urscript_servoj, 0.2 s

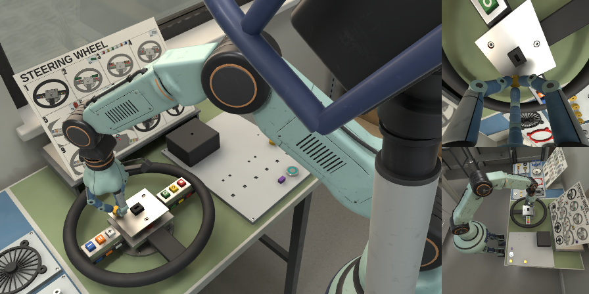R joints -23 36 80 -4 55 -88, 523 229 93, 1 1 -100, -40 92 0, 13, tips 0 -14 145, 13 7 145, -12 7 145. Torso joints 255. Base. Camera -85 494 823, 51 -53 -68, -75 -66 -5
servoj([-0.4040, 0.6309, 1.3899, -0.0707, 0.9668, -1.5418])
rq_move(232)
set_thumb([0.000, -0.014, 0.145])
set_index([0.013, 0.007, 0.145])
set_middle([-0.012, 0.007, 0.145])
set_torso([0.255])
set_base([0.000, 0.000, 0.0000])

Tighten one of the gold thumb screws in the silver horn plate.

servoj([-0.4012, 0.6345, 1.3915, -0.0636, 0.9602, -1.1786])
rq_move(255)
set_thumb([0.000, -0.010, 0.144])
set_index([0.008, 0.006, 0.143])
set_middle([-0.009, 0.005, 0.143])
set_base([0.000, 0.000, 0.0001])
